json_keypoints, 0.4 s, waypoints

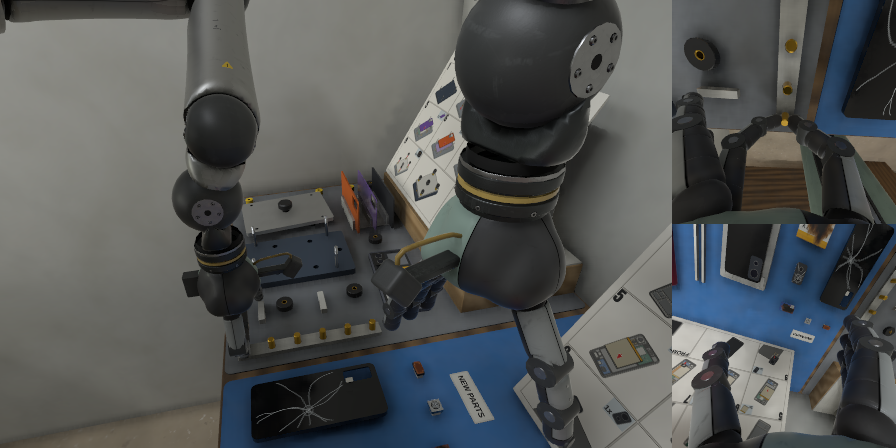R 398 -221 192, 0 0 -100, 0 100 0, 126, tips 0 -75 145, 23 74 147, 0 74 147, -23 74 147. L 288 67 26, 0 0 -100, -41 -91 0, 4, tips 0 13 144, 23 -91 138, 0 -9 146, -23 -91 138. Base. Camera 188 -349 464, 46 71 -53, 82 -57 -5
{"right": {"points": [398.2, -220.7, 312.2, 397.9, -293.6, 192.1, 397.9, -147.5, 192.3], "thumb": [0.0, -75.3, 145.1], "index": [23.0, 73.7, 146.7], "middle": [0.0, 73.7, 146.7], "ring": [-23.0, 73.7, 146.7]}, "left": {"points": [287.9, 67.2, 145.7, 282.8, 56.2, 25.7, 292.8, 78.4, 25.7], "thumb": [0.0, 12.8, 144.1], "index": [23.0, -91.4, 138.2], "middle": [0.0, -9.3, 145.9], "ring": [-23.0, -91.4, 138.2]}, "base": [0.0, 0.0, 0.000]}

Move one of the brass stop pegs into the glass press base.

{"right": {"index": [23.0, 73.6, 146.8], "middle": [0.0, 73.6, 146.8], "ring": [-23.0, 73.6, 146.8]}, "left": {"points": [287.6, 68.5, 152.8, 283.3, 59.4, 32.8, 291.6, 77.7, 32.8], "thumb": [0.0, 2.5, 139.5], "index": [23.0, -87.3, 141.1], "middle": [0.0, 7.4, 137.5], "ring": [-23.0, -87.3, 141.1]}}
